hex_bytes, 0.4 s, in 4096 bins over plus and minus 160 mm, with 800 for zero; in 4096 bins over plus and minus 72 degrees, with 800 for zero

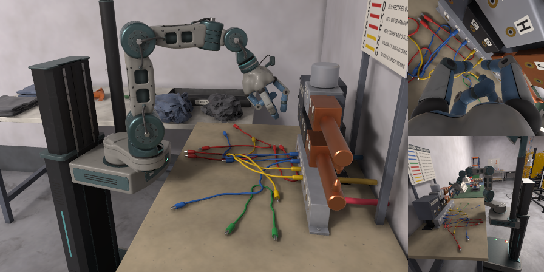R 217 360 1072, 49 87 -3, -8 1 -100, 25, tips 0 -22 158, 28 0 157, 0 22 157, 23 0 98. Base. Camera 601, -1 38 93, 100 2 0

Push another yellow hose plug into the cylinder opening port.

56BB50AC67DC63C853D6B800800800800800800800800800800800800800800800
